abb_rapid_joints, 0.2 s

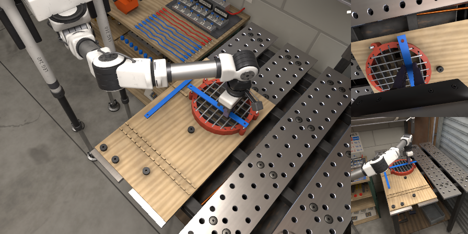R joints 9 110 -95 67 -70 94 46, 799 267 97, 0 -1 -100, 21 -98 1, 17. Torso joints 638. Base. Camera 1077 -176 859, -41 32 -85, 60 80 1
MoveAbsJ [9.0,109.7,-94.8,67.2,-70.2,93.7,46.0], vmax, fine, tool0;
g_MoveTo 17.4;
Set_torso [638.2];
Set_base [0.0,0.0,0.0];

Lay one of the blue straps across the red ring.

MoveAbsJ [8.0,108.7,-95.4,67.2,-70.9,92.7,46.3], vmax, fine, tool0;
g_MoveTo 0.2;
